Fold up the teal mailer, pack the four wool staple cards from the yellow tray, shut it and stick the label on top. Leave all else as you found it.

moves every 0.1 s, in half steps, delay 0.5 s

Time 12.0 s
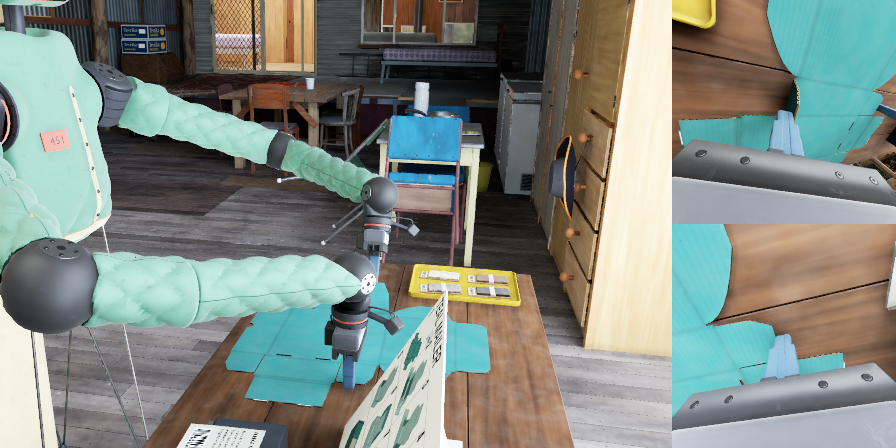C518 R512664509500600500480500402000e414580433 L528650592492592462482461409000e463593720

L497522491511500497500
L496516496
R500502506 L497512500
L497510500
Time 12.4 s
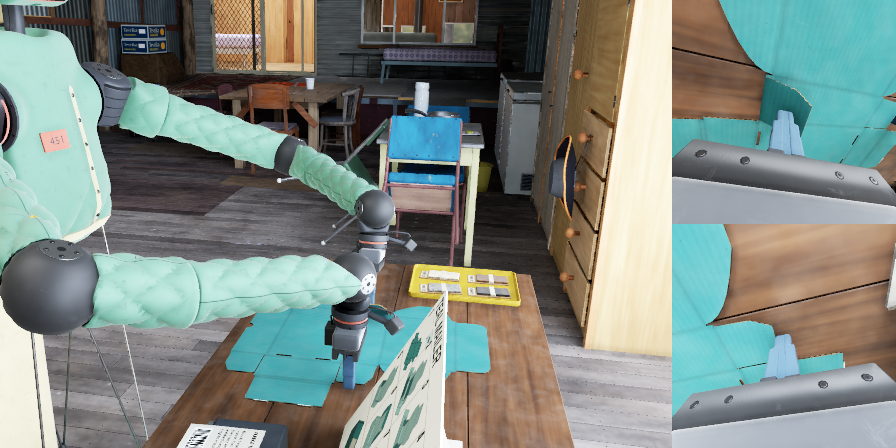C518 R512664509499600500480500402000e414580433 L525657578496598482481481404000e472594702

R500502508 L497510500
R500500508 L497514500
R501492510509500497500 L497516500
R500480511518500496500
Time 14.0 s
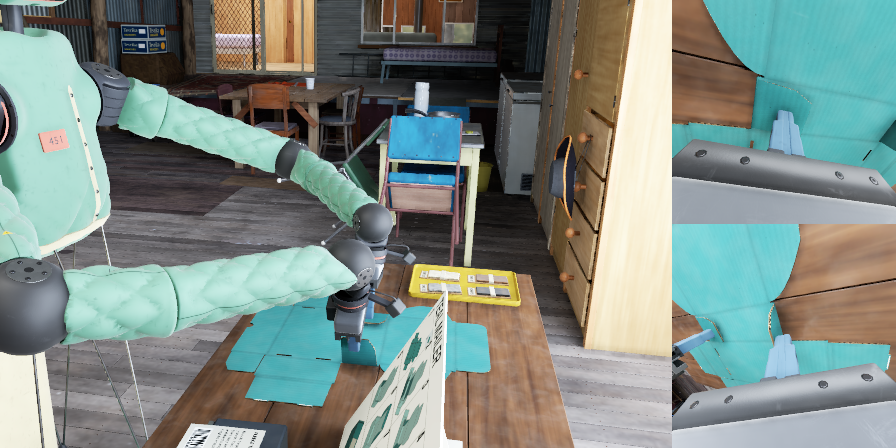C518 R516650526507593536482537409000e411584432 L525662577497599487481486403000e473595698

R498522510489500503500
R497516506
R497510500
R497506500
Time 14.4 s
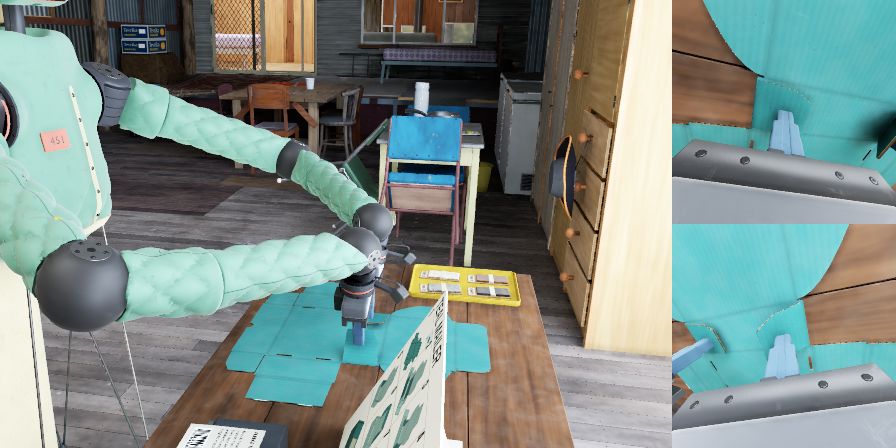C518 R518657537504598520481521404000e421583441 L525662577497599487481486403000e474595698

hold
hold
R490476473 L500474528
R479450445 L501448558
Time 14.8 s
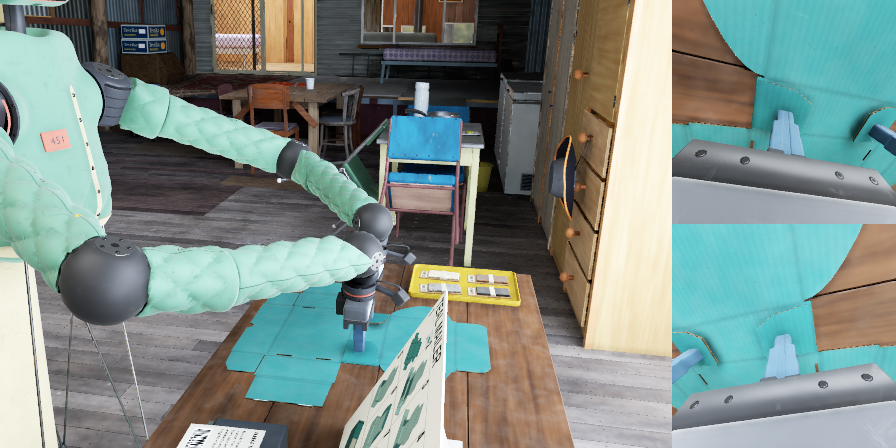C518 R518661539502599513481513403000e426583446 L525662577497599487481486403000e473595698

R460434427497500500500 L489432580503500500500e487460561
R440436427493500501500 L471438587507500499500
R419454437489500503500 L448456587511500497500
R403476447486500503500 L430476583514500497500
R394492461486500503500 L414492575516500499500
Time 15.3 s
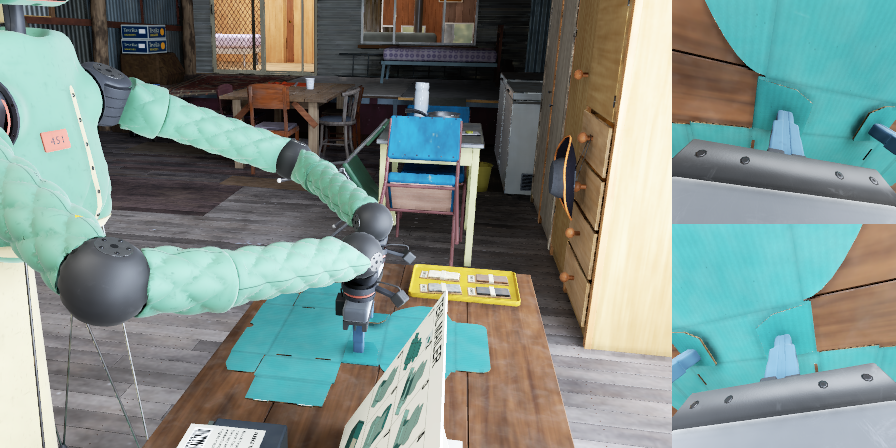C518 R517659535502599513481513403000e423581442 L526659581497599487481486403000e472592704

R390502473489500503500 L407500565513500499500e467490552
R388510486493500504500 L402510554e464496549
R384514493 L395514547504500501500e463498548
R387518501499500501500 L395520541
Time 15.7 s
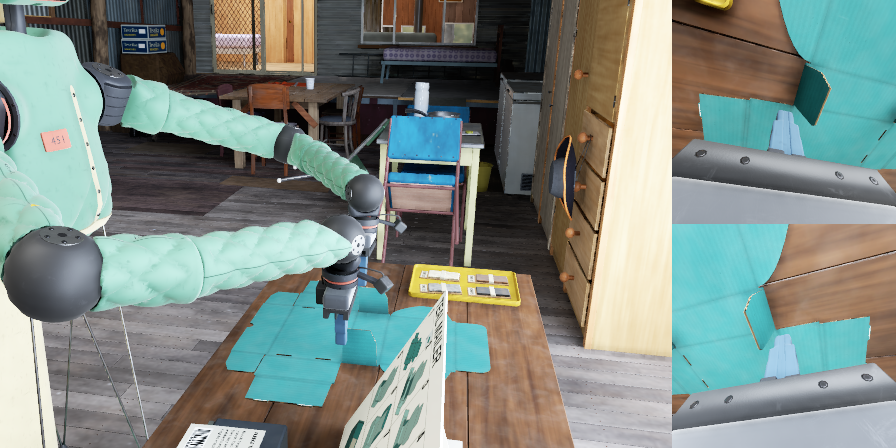C518 R503648522501600507481507402000e411574429 L518648599499600492481492402000e466585720

R394524503 L402524534
R417540503 L422538526
R445548501 L447546518
R473534498 L474534508
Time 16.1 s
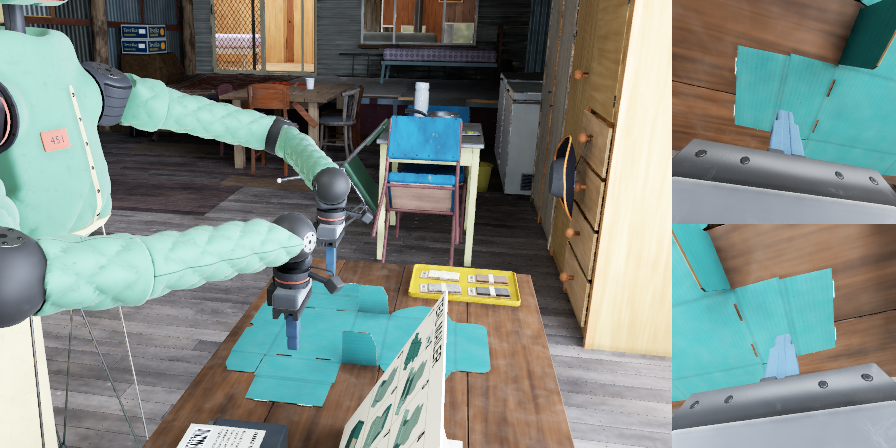C518 R480649517500600500481500402000e399573420 L498649612500600499481499402000e457583733

R493510499 L493512504500500500500
hold
L497496500
hold
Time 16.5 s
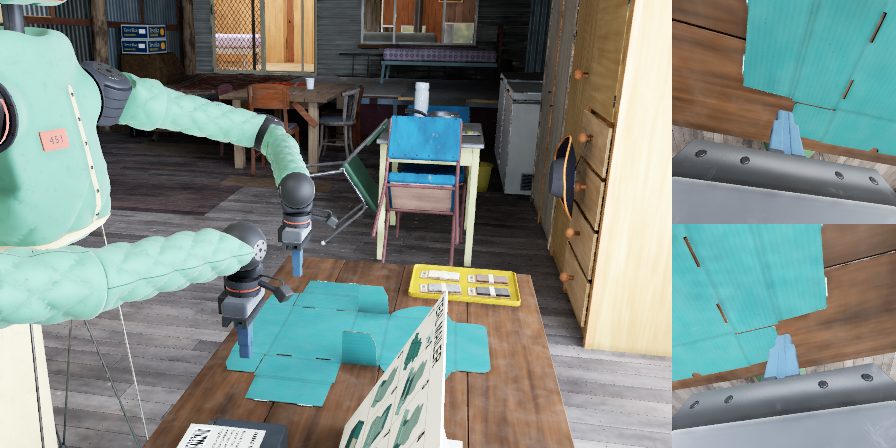C518 R462654517500600500481500402000e391575416 L482654618500600500481500402000e451584740

hold
R497512503 L496512496
R496524504e511510509 L496524490
R497524503 L496522490
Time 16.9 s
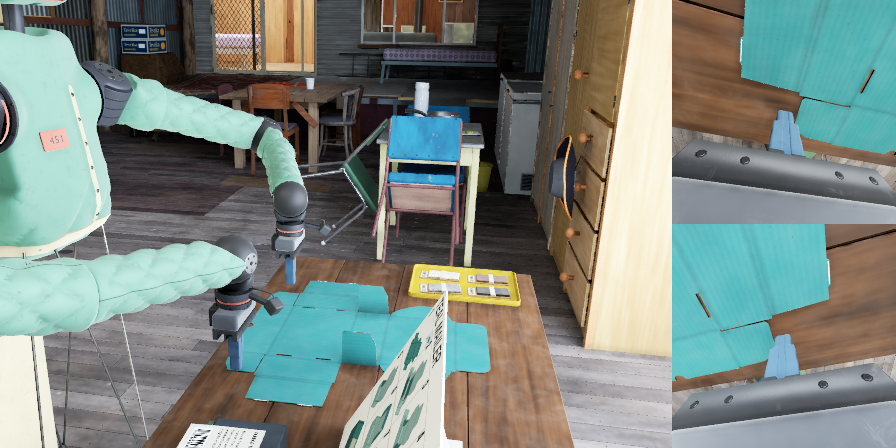C518 R459659517500600500481500402000e389577415 L479659620500600500481500402000e449586741

R500514503 L499512493
R499508504 L497506494
R499506504 L496506496
R499502507 L496502493
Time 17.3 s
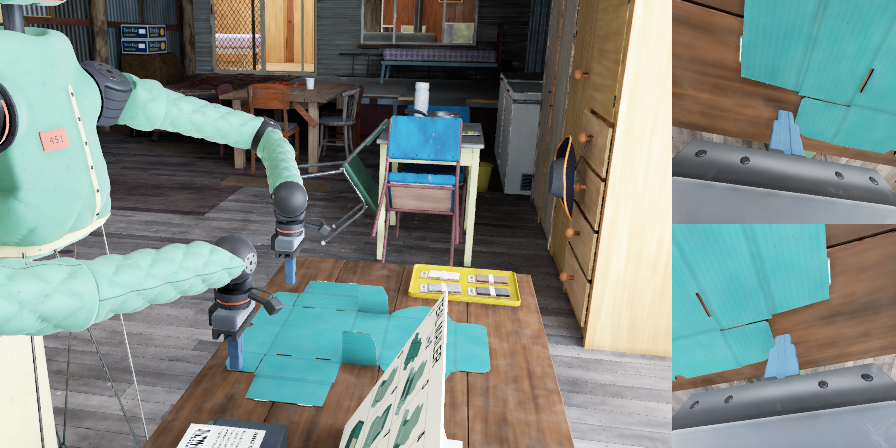C518 R458661518500600500481500402000e390578416 L478661619500600500481500402000e449587740

R498504510 L496502493
R501502510 L497502494
R501500510503500500500
R500492508510500499500
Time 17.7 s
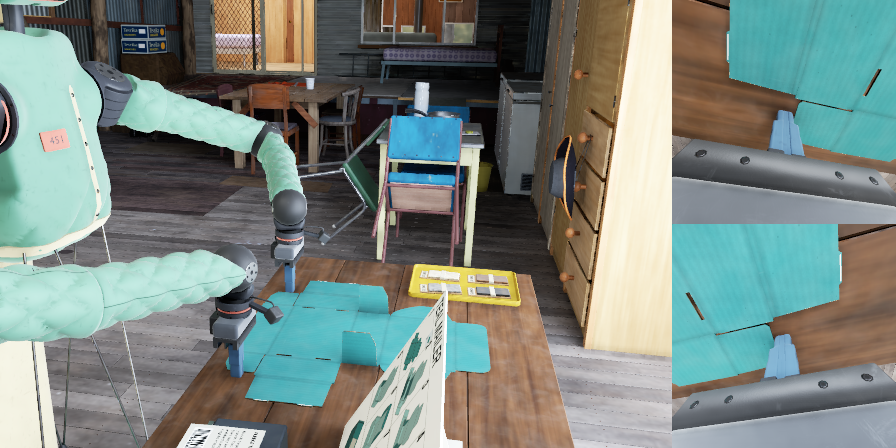C518 R459664518500600500481500402000e390579417 L478664618500600500481500402000e450589739

R500482508518500496500
R500466511527500493500
R501456516534500492500
R504450530540500492500
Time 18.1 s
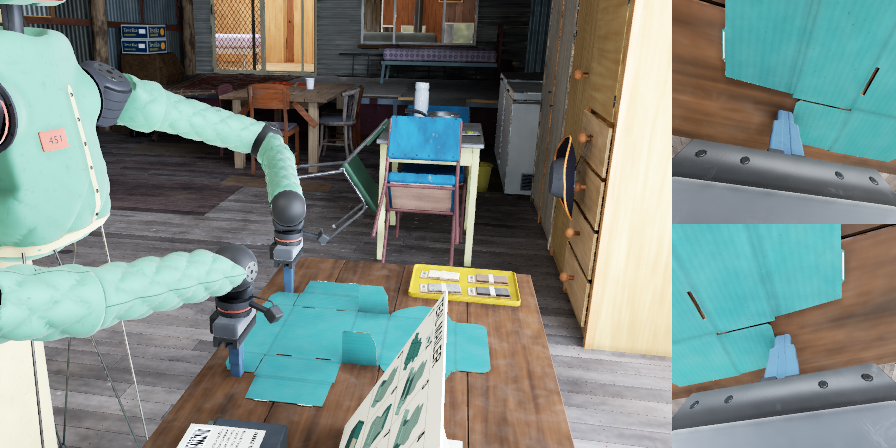C518 R459664519500600499480499402000e391580417 L478664617500600500481500402000e450589738

R507454544540500492500
R511462562533500493500
R513474577521500496500
R515488584501500499500e572516539
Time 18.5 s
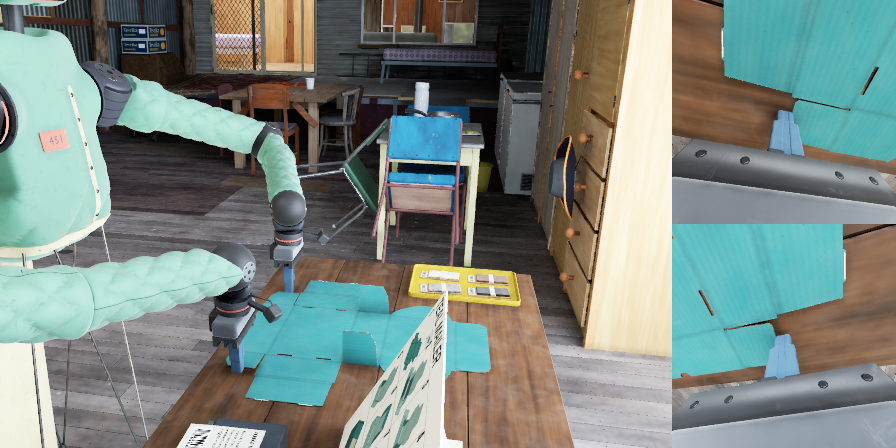C518 R459659520502599513480513403000e383579413 L478664617500600501481501402000e450589738

R513506579483500503500 Le507498493
R511524568473500504500
R508536554472500505500
R504538533476500504500
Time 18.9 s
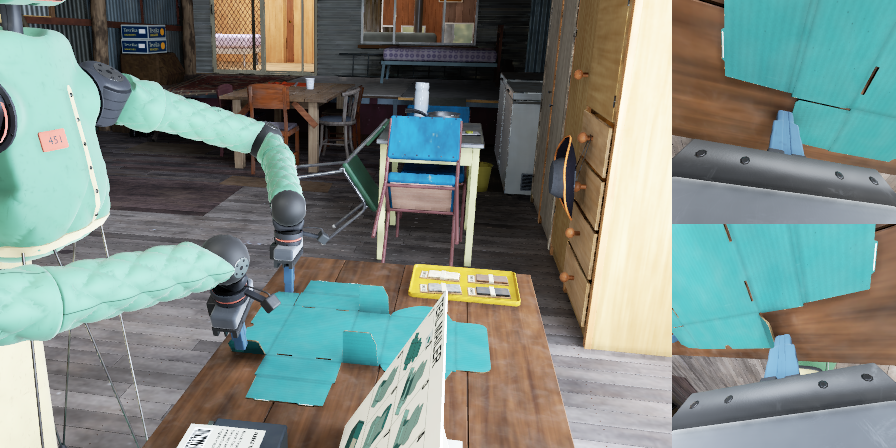C518 R461652528507594535481535408000e380579411 L478664617500600501481501402000e450589738

R501534518482500504500
R499524507489500503500
R497516503
R499512501 L497502494
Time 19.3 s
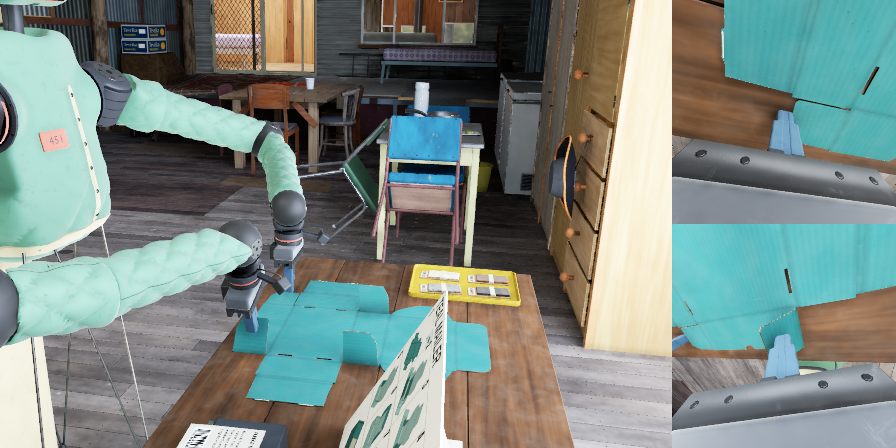C518 R464654545505597525481525405000e401584425 L478664617500600500481500402000e451588738

R499512501 L496502493
R499512501 L497502491
R499516501 L496500490
R499518501 L496492490491502503500
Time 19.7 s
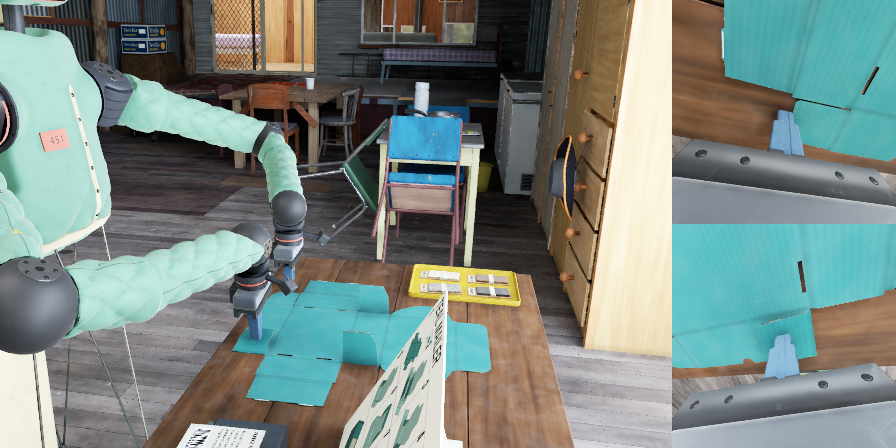C518 R465661549502599513480513403000e408586431 L478664617500600500481500402000e451588738

L496482487482502504500
L495466486472500505500
L495456480465500507500
L492450469459500507500
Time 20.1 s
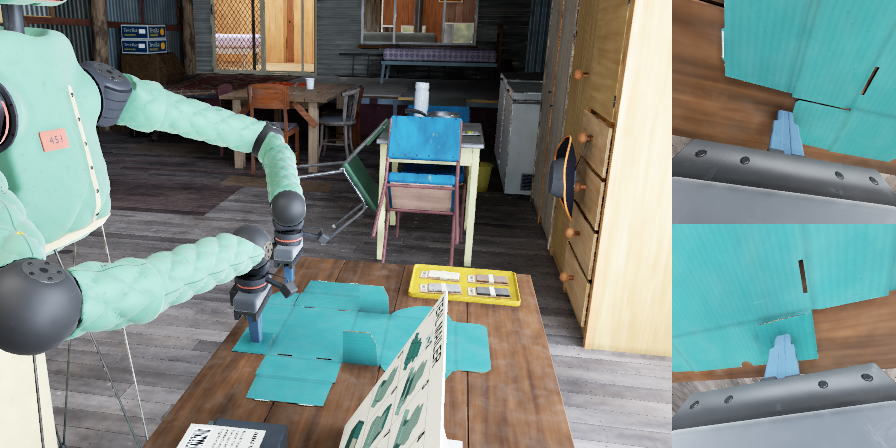C518 R465662549502599513480513403000e408586431 L478664617500600501481501402000e451588737

L488454453459500507500
L485462433466500505500
L484474423479500504500
L484486418499500501500e549528441
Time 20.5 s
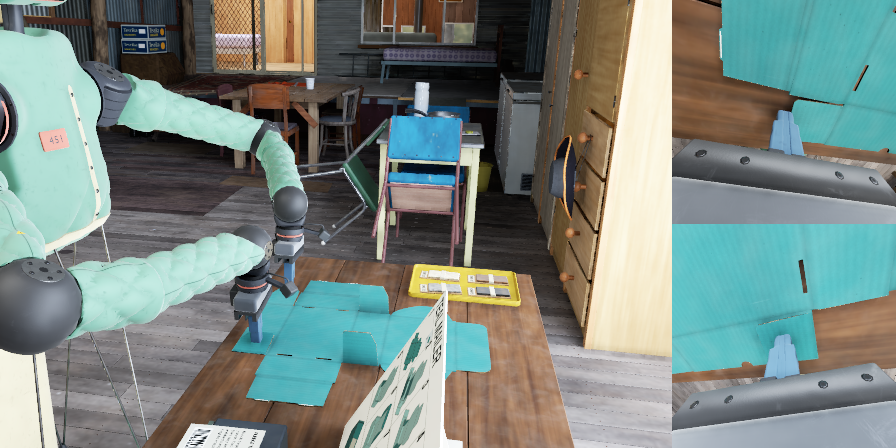C518 R465662549502599513480513403000e408586431 L478661616498600491481491402000e448587742

R499516499 L481506421517502497500e569534413
R499510499 L484524429526502495500e572536402
R499504499 L488536448527500493500
R499504501 L491538465524500493500
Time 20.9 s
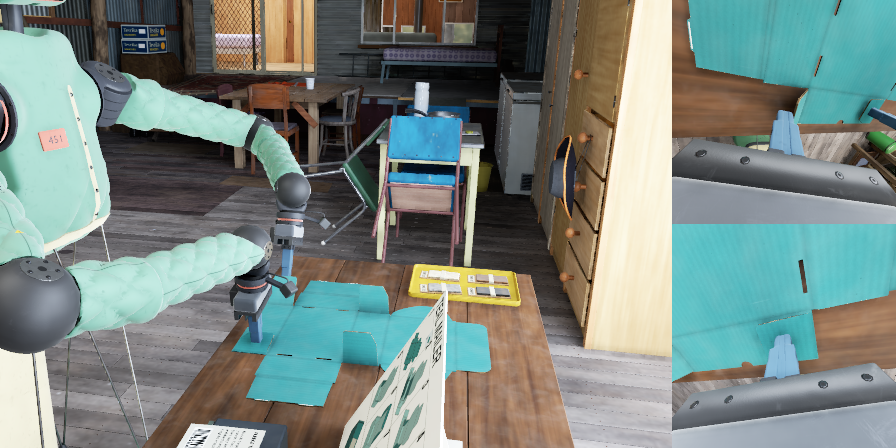C518 R465662549502599513480513403000e408586431 L476651606493593464482463409000e445587744

L492532480520500495500
L494522491511500497500
L496516496
L499510499
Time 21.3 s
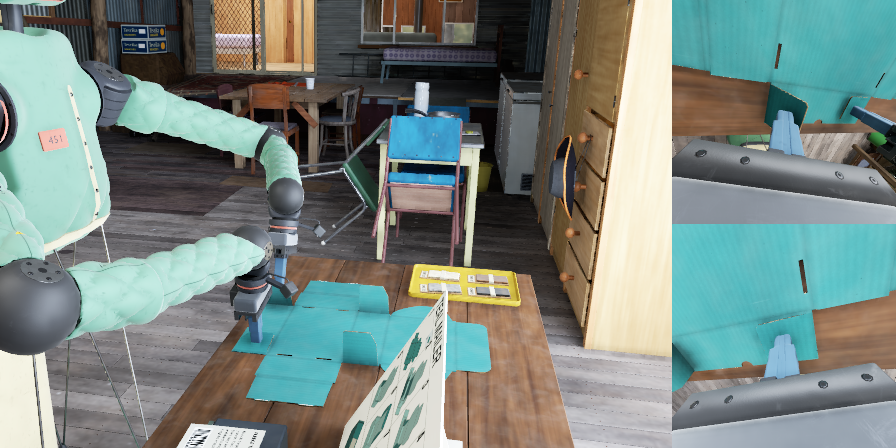C518 R465662549502599514480514403000e408586431 L473653592494596472481472406000e455592731

L499506499
L499504499
hold
hold
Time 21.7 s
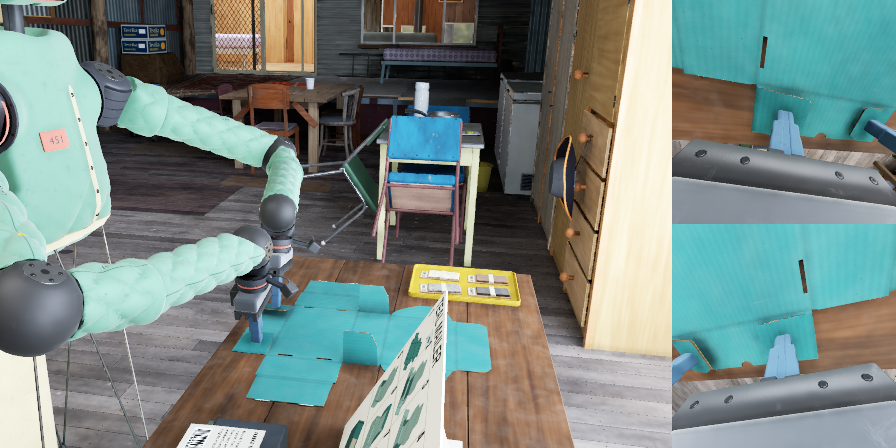C518 R465662549502599513480513403000e409586431 L472660587497599486481486403000e461597719

R503470486494500500514
R509436469489498503512 L497500500501500499514
R523414458486498508500 L500480508503498489508
R537416455487498515508 L501456518505498476512
R557432461493500524500 L501438527507498468500
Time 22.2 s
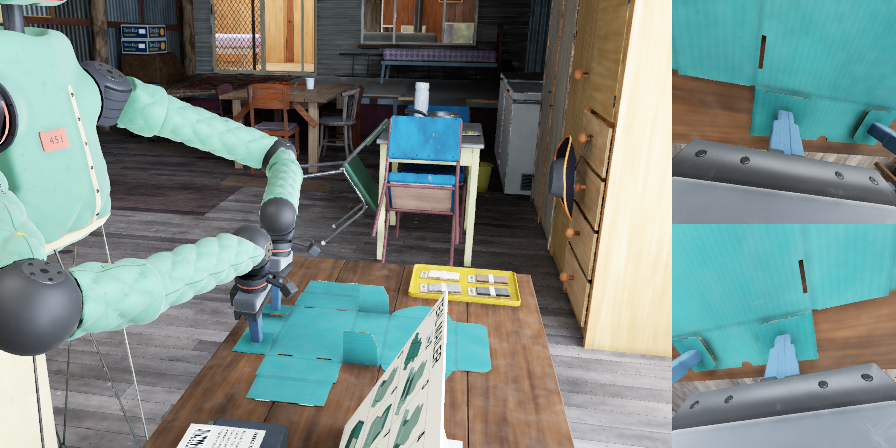C518 R465662549502599513480513403000e408586431 L472662587497599486480486403000e461597719

R574450467497500531518 L501434530507498465516e507468510
R584472474501500535500 L504438527506496463500e507470510
R587484477505500537508 L504446521503496463517
R587488480507500535500 L505458514500498463500
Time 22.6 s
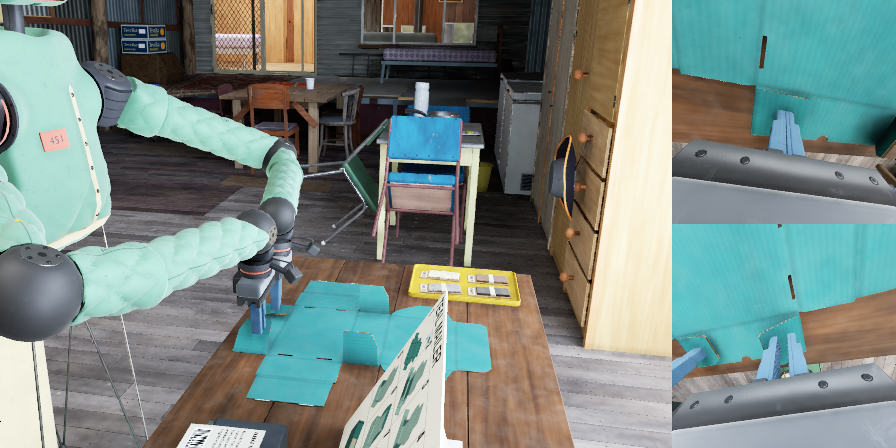C518 R469649543498600506481505402012e411576430 L472659588503599488481488403006e461596720

R582490481507500535509 L504472507496500465514
R584488480507500535500 L504480504495500463500
R584490480507500535506e570504589 L506490503495500463500
R582502481507500535500e579480601 L510512502495500463500
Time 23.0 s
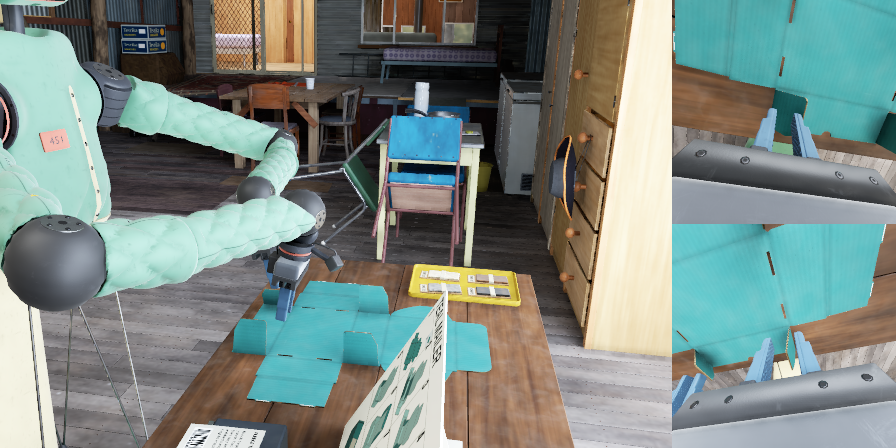C518 R485641536475597505481500402038e421572437 L473646594528596492481498402032e462590724

R574522484505500534496e584470614 L513534502493500465495
R554550486504500527500e568504610 L511548500493500465500
R531572492503498520500 L513550499493500465500
R510576493501498513500 L509544497493502470500e483530500
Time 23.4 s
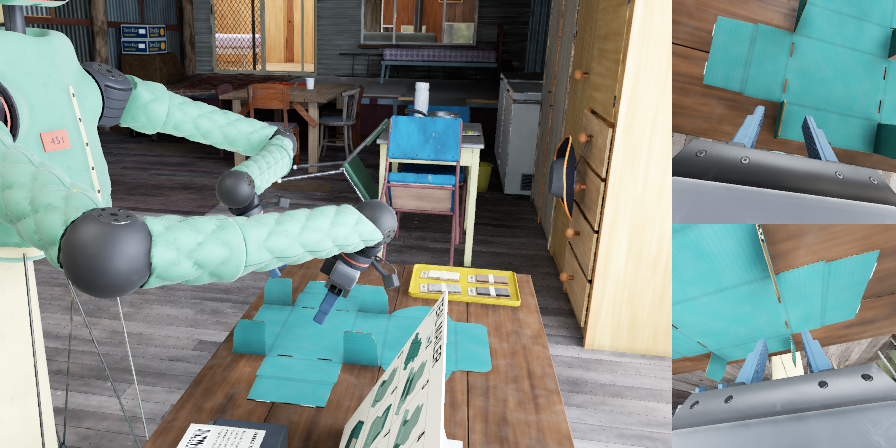C518 R501639532453588509481500402047e430573447 L475641595549587490481500402053e460590725

R500560494501500507500 L506532497496502479500
R496534496 L501518499499500487500
R496512499
hold
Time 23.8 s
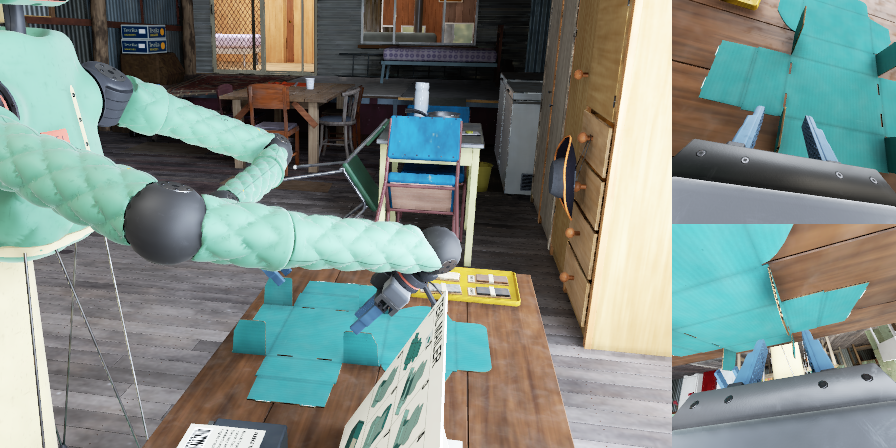C518 R517643529433573513480500402049e444569466 L478647596570571487481500402050e456596726

R497498500499500499460 L499496499500500500460
R497498500500500500460 L499498499500500500460
R497498500500500500460 L499498499500500500460
R497498497500500500463 L499498499500500500470
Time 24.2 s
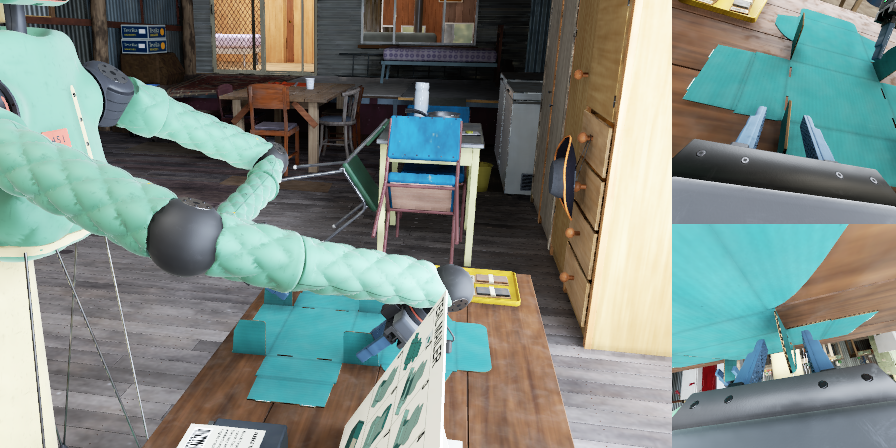C518 R519656528428568514481500402049e446577475 L479655596580558485481500402048e453602726

hold
hold
hold
hold
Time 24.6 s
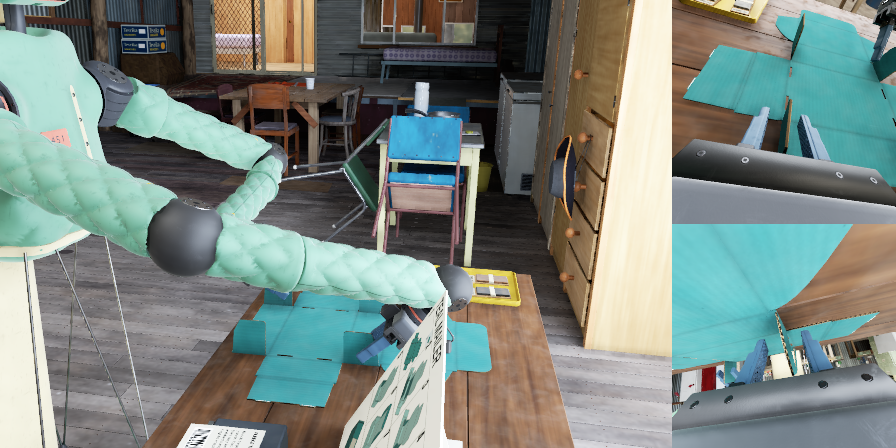C518 R519656529428568514481500402037e446577475 L479655596580558485481500402030e453602726

hold
hold
R497498500 L501498499503500509500
L506498497504500518500
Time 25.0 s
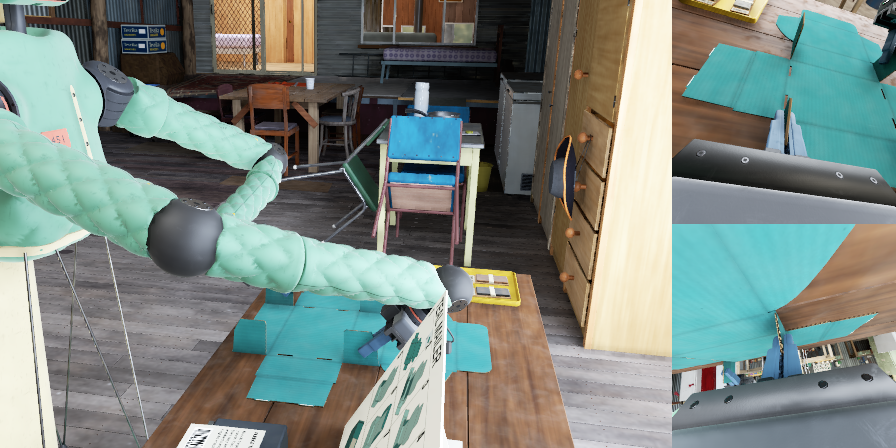C518 R519656529428568514481500402002e446577475 L480655596580558485481500402002e453602726

R499498501 L509500497505500528500
L509500497507500535500e521470493
L510500496507500538500e524466493
L510500496507500538500e523470489
L510502496507500541500
R494498500500500497500 L510504496507500541500
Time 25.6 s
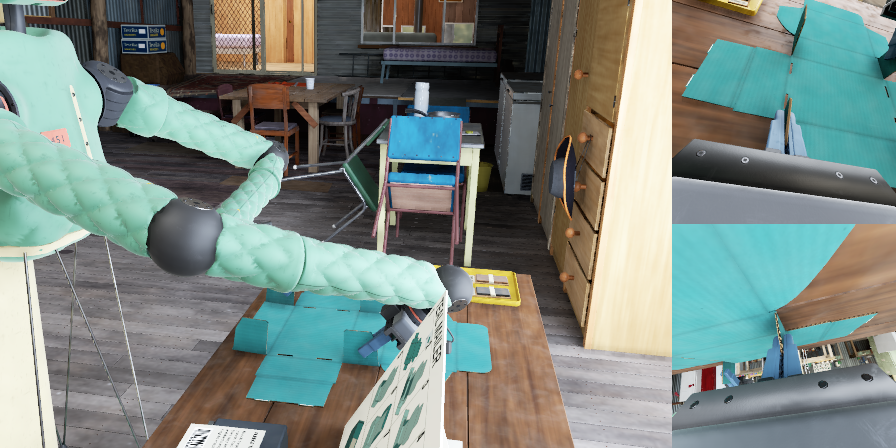C518 R519656529428568514481500402002e447578475 L481655596573567486481500402002e455599726

R493496501499500490500 L510504496507500541500
R490492501497500480500 L510506496508500540500
R487490501496500470500 L511508494508500540500
R484488501495500466500 L509510494507498538500e522492473
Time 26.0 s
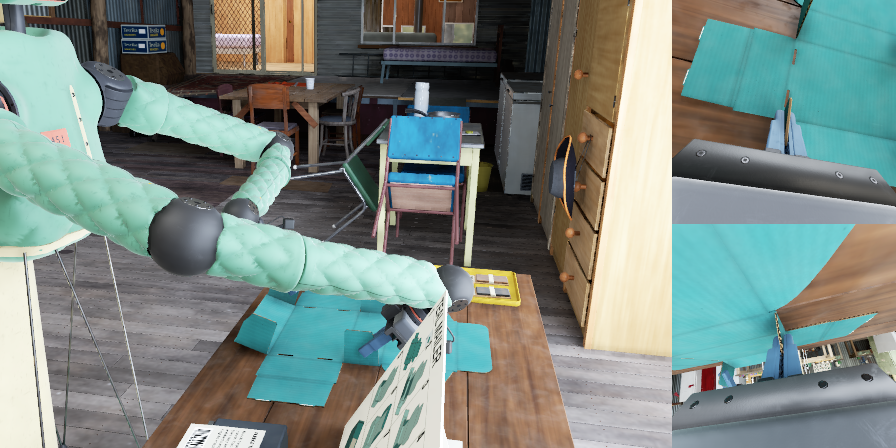C518 R519656529428568514481500402002e447578475 L483655595551585490481500402003e459593725

R483488503495500463500 L509510494507498538500
R483488503495500463500 L510512496508498537500
R482488504495498460500 L510514496508498540500
R482488504495498460500 L510514496508498537500
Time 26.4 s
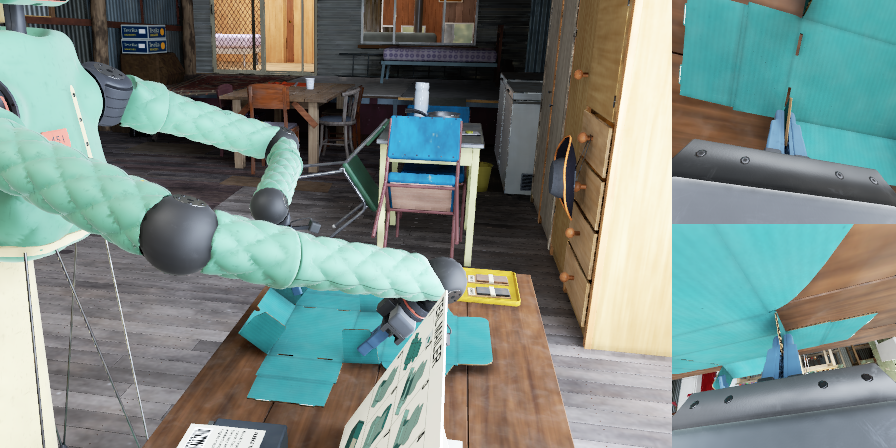C518 R518655529438577511481499402002e444574468 L486655595523597496480500402002e463589722

R482490504495500460500e475478460 L509516497507500535500
R482490504495500460500 L509516497505500534500
R480492505495498460500 L506518497507498533500
R480492505495498460500 L506516497507498530538
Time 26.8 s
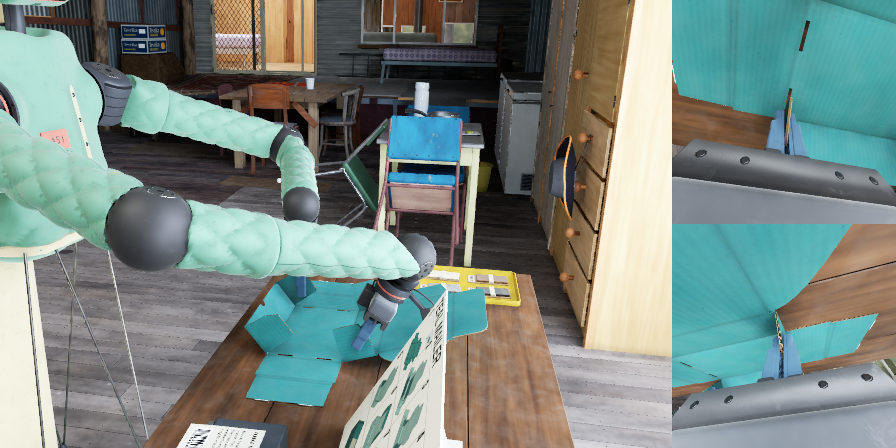C518 R515654529458590507481499402002e439569458 L487656594497600501481500402002e466588718

R480494505493498462500
R480496505493498462500 L499506499500500494500
R479498504493500459500 L494496500497500477500
R479498501493500459500 L493488501495500466506
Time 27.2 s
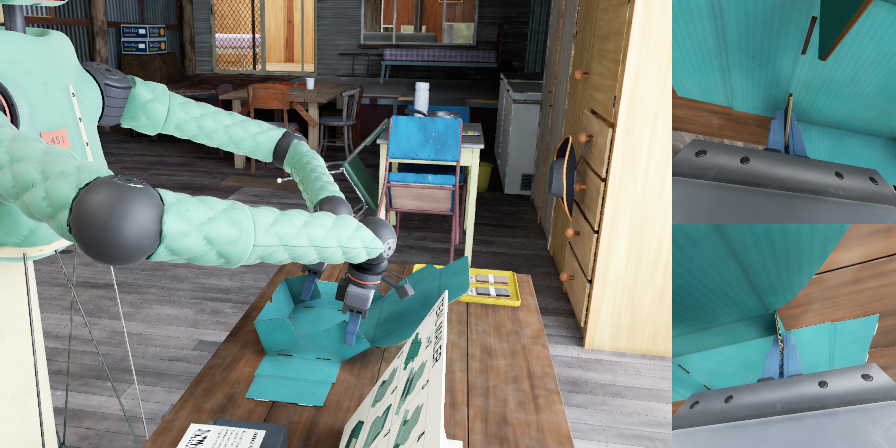C518 R512652530490599501480499402002e430561444 L489658594464593507481500402002e470591710

R480500503493500459500 L490486501492500460500e491484528
R483504503492500457500 L492486500491500459504
R483506503492500457500 L493488501492500460500
R483506503492500460500 L492490500492500460504
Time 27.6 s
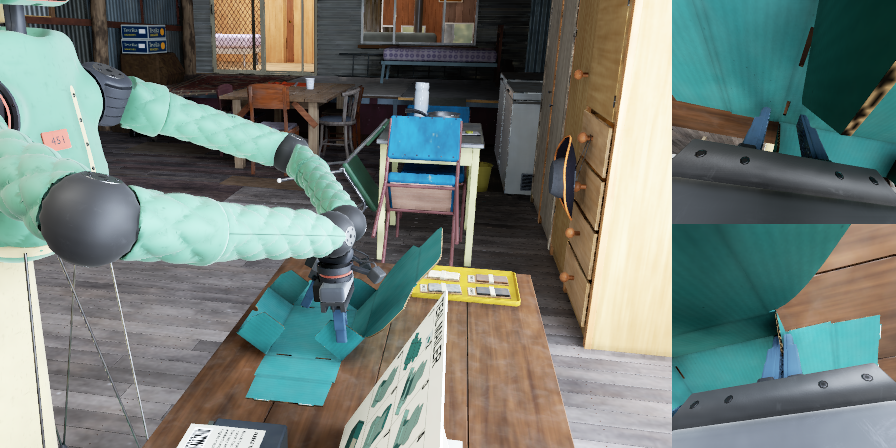C518 R508651531518598496481500402002e424559438 L489659594463593508481500402040e470591709

R484506501492500463500 L490490501492500460500
R487508501493500467500 L487490501492500460500
R489508500496500476500 L487492501492500460500
R492510500497500486500 L487494501492500460500
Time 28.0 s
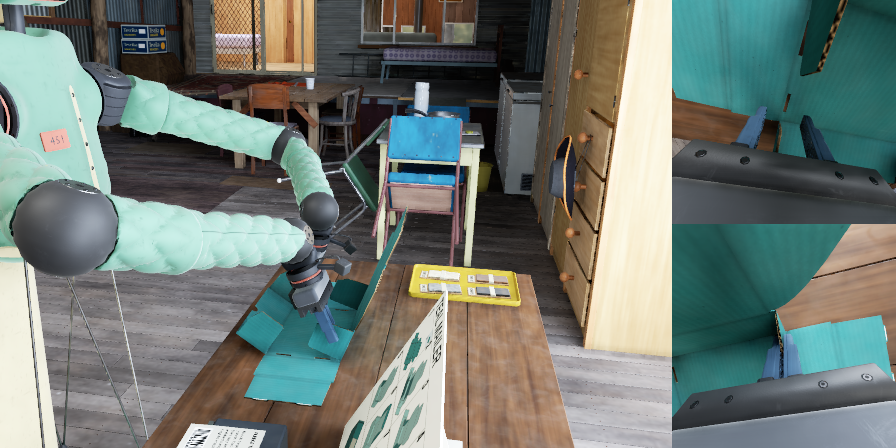C518 R505652531546589491481500402002e419562433 L488657594491600502481500402048e467588716

R496510501499500496500 L487494501493500462500e489510511
R497510500 L489496503495500463500e490510507
L493496501496500476500
hold
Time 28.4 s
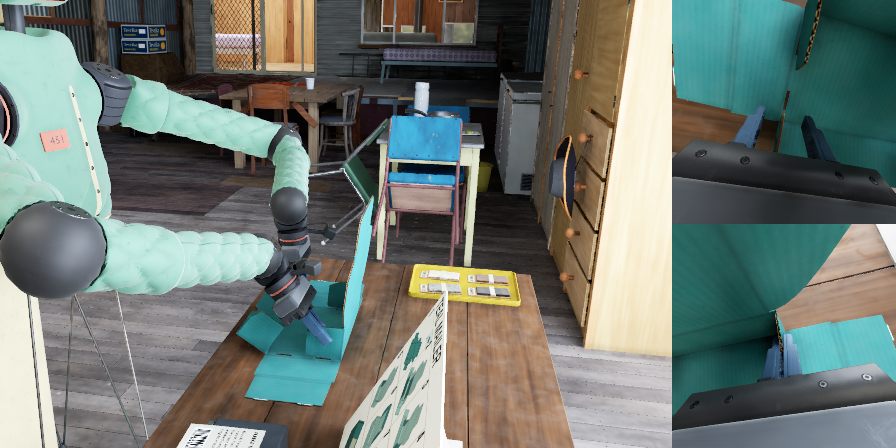C518 R502653532565575487481500402002e416569432 L486655594520598496481500402052e464589722

hold
hold
L510520499
L521538499
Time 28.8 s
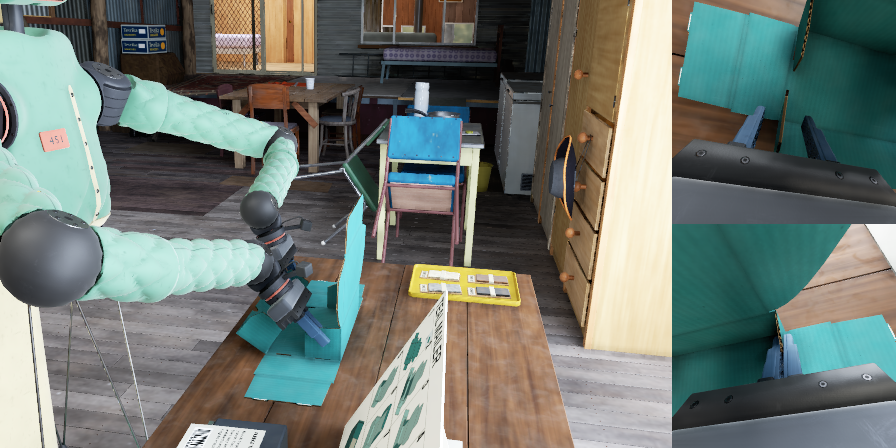C518 R502653532568572487481500402002e416570432 L484655595543590492481500402052e461590724

L530528496
L535506493
L540496492e514492486
L544498491e516492485
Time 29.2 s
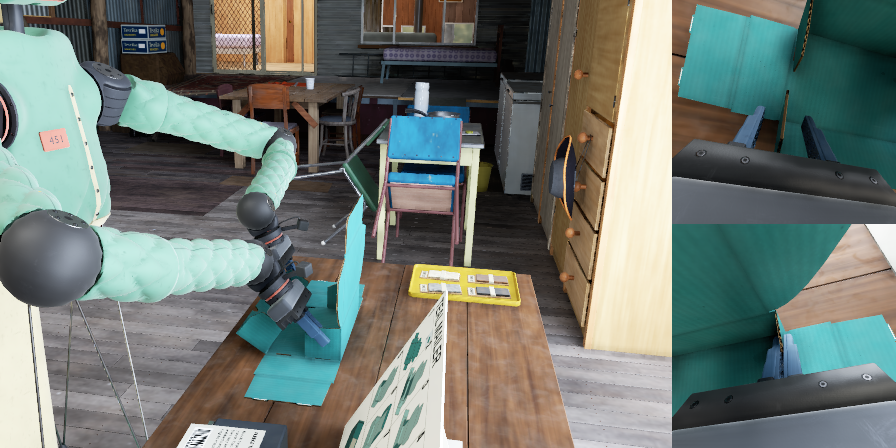C518 R502653532568572487481500402002e416570432 L485656595543590492481500402052e461591724

L543504492e512498483
L537510492499500499490e507504485
L544512491499500493500e509506483
L550512488499500487460e509512480
